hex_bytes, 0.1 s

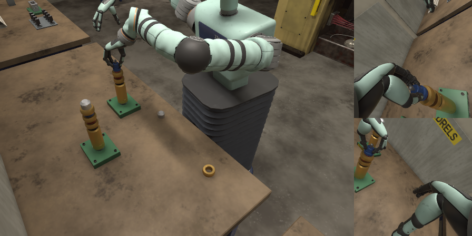R -291 437 1047, 0 100 0, -75 0 -66, 81, tips 13 -10 103, 18 89 104, 3 89 105. L -230 494 832, -5 100 0, 100 5 -6, 14, tips 12 -25 104, 20 -50 105, 5 -52 105. Base. Camera 705, 0 68 73, 100 0 0

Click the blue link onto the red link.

8008008008008008000008008008008008008008008008008087FA814800800800FFF800800800800800800800800800800800800
